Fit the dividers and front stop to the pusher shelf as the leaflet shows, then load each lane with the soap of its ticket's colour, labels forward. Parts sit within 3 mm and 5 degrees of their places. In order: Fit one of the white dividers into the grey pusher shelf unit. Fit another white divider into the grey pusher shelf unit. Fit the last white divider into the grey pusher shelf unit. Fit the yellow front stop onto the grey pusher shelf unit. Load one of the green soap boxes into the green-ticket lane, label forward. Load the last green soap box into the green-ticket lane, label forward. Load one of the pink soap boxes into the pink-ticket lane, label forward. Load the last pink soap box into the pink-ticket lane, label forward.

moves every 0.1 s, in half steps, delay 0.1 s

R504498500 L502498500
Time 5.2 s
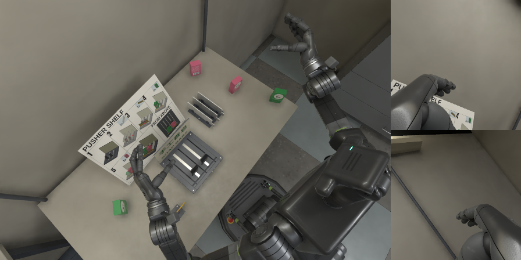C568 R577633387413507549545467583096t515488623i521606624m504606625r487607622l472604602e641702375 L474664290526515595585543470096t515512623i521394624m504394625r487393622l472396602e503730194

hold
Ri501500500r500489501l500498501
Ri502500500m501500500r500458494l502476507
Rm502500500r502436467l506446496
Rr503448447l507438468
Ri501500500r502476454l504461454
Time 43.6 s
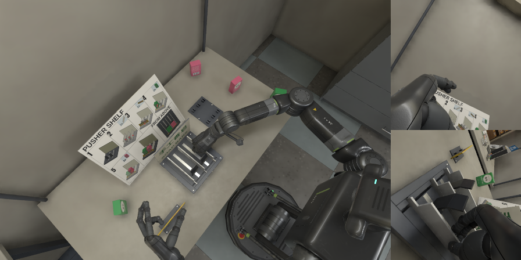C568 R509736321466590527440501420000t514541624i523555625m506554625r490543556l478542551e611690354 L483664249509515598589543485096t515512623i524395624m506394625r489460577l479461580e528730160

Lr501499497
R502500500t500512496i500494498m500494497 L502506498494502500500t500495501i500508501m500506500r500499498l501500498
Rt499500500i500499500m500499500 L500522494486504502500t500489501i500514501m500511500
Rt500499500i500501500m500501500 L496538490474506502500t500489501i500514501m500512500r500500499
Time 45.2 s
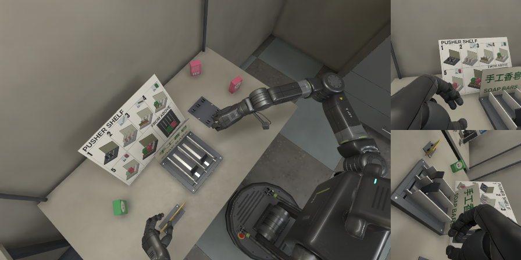C568 R533713340466590525421486441013t515533624i524561625m506561625r490541564l478540558e642682366 L478701240520577561581521446021t515472624i524436626m507435625r490460566l479461560e528714147

R600450564486530508500e616488501 L494566488460508504500t500498500i500500499m500501500
R606460554486530508500 L494568488460508504500t500499500
R614468545486530510500l500499501 L494570490460508504500
R610480536488528508500 L496570490468506502500i500499501m500499500
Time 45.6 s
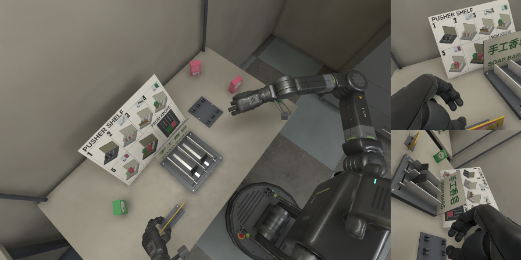C568 R552703352465590524412477458013t515533624i524561625m506561625r490541565l479540559e664680367 L476715237521590537578507438017t515470624i524437625m506437625r490460566l479461559e526705145

R592490526492522506500 L498566494482502502500
R564496514494514504500 L500552496
R532498506 L500528500
R510498502498502500500 L500506500
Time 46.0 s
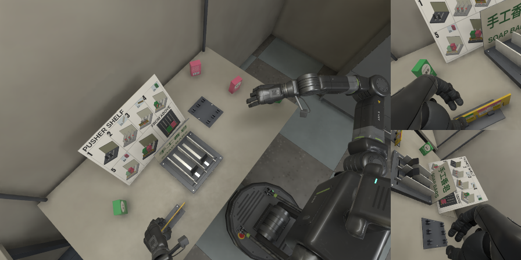C568 R569701358464590524408470474013t515533624i524561625m506561625r490541566l478539559e683682362 L475728235521595523576499435018t515470624i524436626m506437625r490460566l479461559e526701144

R500500500
hold
hold
hold
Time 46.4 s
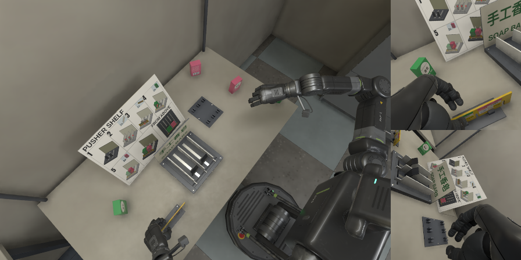C568 R570701358464590524408470475013t515533624i524561625m506561625r490541566l478539559e685682362 L475729235521595523576499435018t515470624i524436626m506437625r490460566l479461559e526702144

L502496500
hold
L502496500
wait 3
L502516500e504504498
L500532500500502502500e508512496
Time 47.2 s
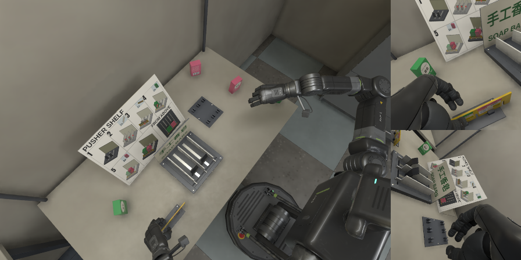C568 R570701358464590524408470475013t515533624i524561625m506561625r490541566l478539559e685682362 L475729235521595523576499435018t515470624i524436626m506437625r490460566l479461559e526702144

L500542500
L500538500
L502524502
hold
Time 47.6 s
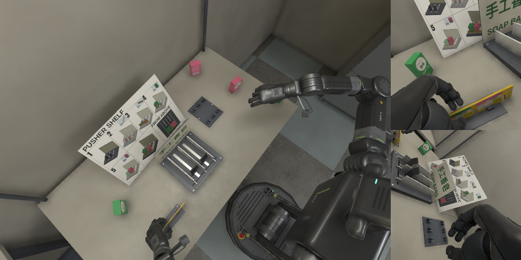C568 R570701358464590524408470475013t515533624i524561625m506561625r490541566l478539559e685682362 L475736235520595523576500435018t515470624i524436626m506437625r490460566l479461559e527705144

hold
L502498500
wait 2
Lt500495500i500506500m500505500
hold
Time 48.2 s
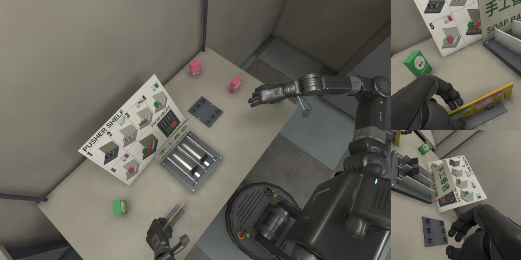C568 R570701358464590524408470475013t515533624i524561625m506561625r490541566l478539559e685682362 L475737235520595523576500435018t515470624i524436626m506437625r490460566l479461559e527705144

Lt500495500i500507499m500505500
Lt500496500i500507499m500505500
Lt500496500i500506500m500505500
Lt500496500i500505500m500505500
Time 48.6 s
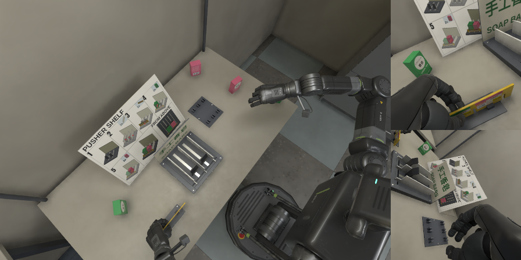C568 R570701358464590524408470475013t515533624i524561625m506561625r490541566l478539559e685682362 L475737235520595523576500435005t515464624i524444625m506443626r490460566l479461559e527705144

Lt500495500i500499500m500506500
Lt500499499i499503499m500502499
Lt501490497i498507498m499505497r500500499l500500499
Lt502482492i497512495m499509494r500500497l500500497
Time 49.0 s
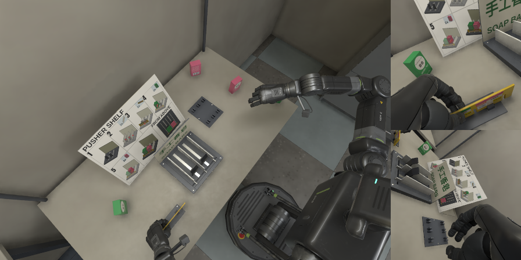C568 R570701358464590524408470475013t515533624i524561625m506561625r490541566l478539559e685682362 L475737235520595523576500435001t515462625i524445626m507445626r490460566l479461559e527705144

Lt502477490i497514494m499512493l501500497
Lr500500497
Lt502478490r500500497l501499497
hold
L502488500r500500497
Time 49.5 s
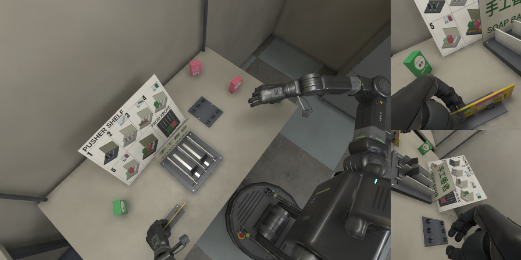C568 R570701358464590524408470475013t515533624i524561625m506561625r490541566l478539559e685682362 L475737235520595523576500435000t516460624i525447626m507446625r490460562l479461556e527706144

L502474500r500500497l500500498
L512456512
L530448534
L552452562r500499498l500499499
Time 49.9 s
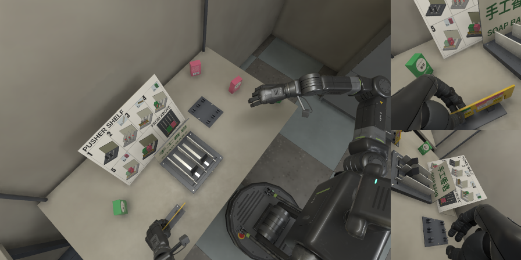C568 R570701358464590524408470475013t515533624i524561625m506561625r490541566l478539559e685682362 L476733235520595523576500435000t515460624i525447626m507446625r490460559l479460553e527704144

L564462582
L572472592
L574476594t503478490r499499499l500499499
L576474596
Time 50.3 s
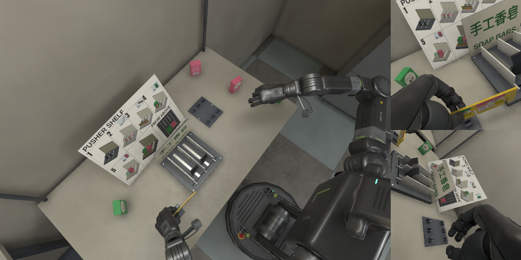C568 R570701358464590524408470475013t515533624i524561625m506561625r490541566l478539559e685682362 L487726249520595523576500435000t515460624i525447625m507446625r491459557l479459552e521706152

L576474594
L576474594r500498499
L576476594
L570486590504500502500
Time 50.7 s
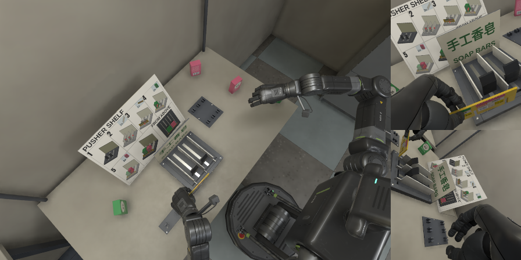C568 R570701358465590524408470475013t515533624i524561625m506561625r490541566l478539559e685682362 L501722267520595523576500435000t516460624i525447625m507446625r490458556l478458551e513715171

L564502584508500504500
L546526562512500506500
L522546534514500508500
L504546510514500508500
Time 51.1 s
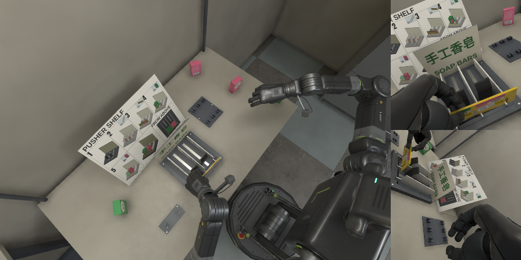C568 R570701358464590524408470475013t515533624i524561625m506561625r490541566l478539559e685682362 L513722283518595527576504435000t516460624i525447625m507446625r490457556l478458551e510721189

L498528498
hold
hold
hold
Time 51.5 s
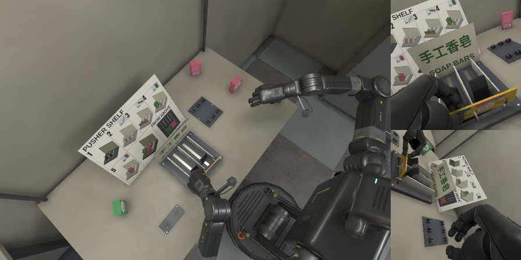C568 R570701358464590524408470475013t515533624i524561625m506561625r490541566l478539559e685682362 L513728285514594532576511435000t516460624i525447625m507446625r490457556l478458551e513725185

hold
hold
L500498496
hold
hold
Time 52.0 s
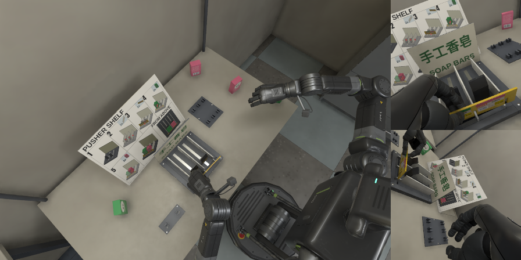C568 R570701358464590524408470475013t515533624i524561625m506561625r490541566l478539559e685682362 L513728285515594532576510435000t516460624i525447625m507446625r490457556l478458551e513725185

L500498498
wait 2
L500500498504496500500
L498504500508490500500
L496508500512486500500i495514494
L498510500510490500500
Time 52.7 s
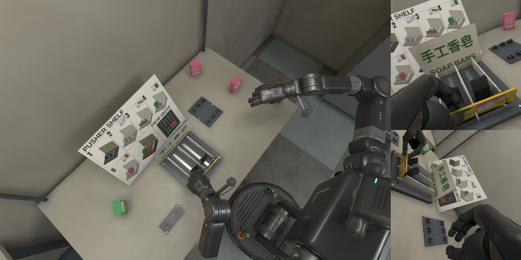C568 R570701358464590524408470475013t515533624i524561625m506561625r490541566l478539559e685682362 L512729285514593534577512438000t516460624i525447625m507446625r490457556l478458551e514726184

L500510498
L500510498
L500512498
L500512500
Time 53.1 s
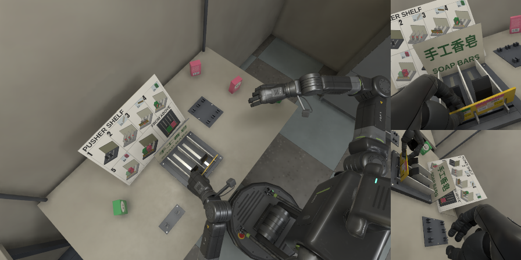C568 R570701358464590524408470475013t515533624i524561625m506561625r490541566l478539559e685682362 L512731285512591539580514442000t515460624i523447626m507446625r490457556l478458551e516728182

L500510500
L504506498
L506504494
L504504494498500498500
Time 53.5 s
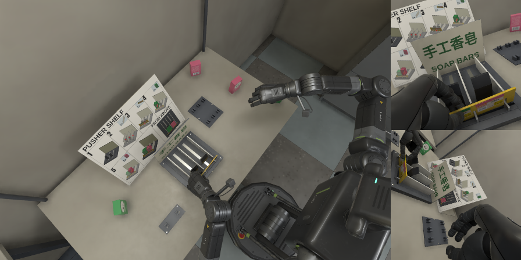C568 R570701358464590524408470475013t515533624i524561625m506561625r490541566l478539559e685682362 L512733285512591539580514442000t515460624i523447626m507446625r490457556l478458551e517729181

L496504496492500494500
L492504500490500492500
L490504500488500492500
L494506500488500496500
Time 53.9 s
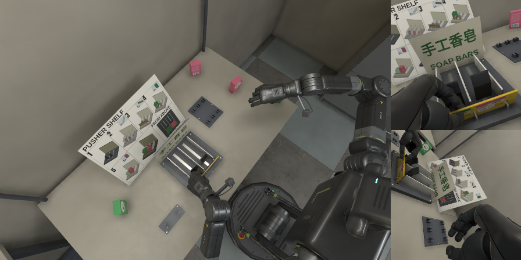C568 R571701358464590524408470475013t515533624i524561625m506561625r490541566l478539559e685682362 L512734285515592536580510441000t515460624i523447626m507446625r490457556l478458551e516728183

L496510500488500498500
L496514502488500498500
L496518504490500496500
L496516502492500496500t503478491i498513495
